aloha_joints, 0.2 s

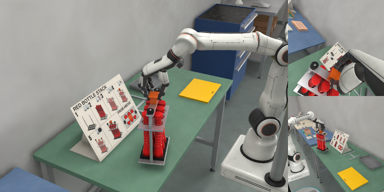R joints -36 -10 97 -29 66 0, 492 298 343, 0 0 -100, 93 36 0, 27, tips 21 41 176, 30 89 179, 6 89 178, -17 82 173, -40 85 155. Torso joints 455. Base. Camera -154 1371 1052, 47 -73 -49, -84 -54 0
[-0.631, -0.168, 1.701, -0.509, 1.157, 0.006, 0.20, 0.021, 0.041, 0.176, 0.030, 0.089, 0.179, 0.006, 0.089, 0.178, -0.017, 0.082, 0.173, -0.040, 0.085, 0.155, 0.455, 0.000, 0.000, 0.000]

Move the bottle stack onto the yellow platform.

[-0.619, -0.172, 1.691, -0.503, 1.173, -0.016, 0.09, 0.024, 0.069, 0.167, 0.029, 0.068, 0.172, 0.006, 0.081, 0.174, -0.017, 0.082, 0.173, -0.039, 0.086, 0.155, 0.456, 0.000, 0.000, 0.000]
